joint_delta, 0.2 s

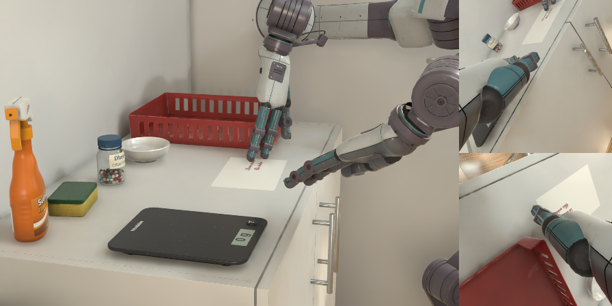R joints 98 76 -55 137 -109 95 167, 537 -370 864, 5 -65 -76, 47 69 -56, 34, tips 73 128 92, 37 175 123, 6 189 126. L joints 99 59 -59 117 89 -63 -28, 684 163 842, 18 1 -98, -22 97 -3, 35, tips 72 -128 92, 38 -177 120, 6 -190 126. Torso joints 274. Camera 1341 925 1259, -47 -83 -30, -87 49 -1

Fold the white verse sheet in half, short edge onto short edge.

R498500499500498498500500t500500500i501504495 Lt500500500i500500500
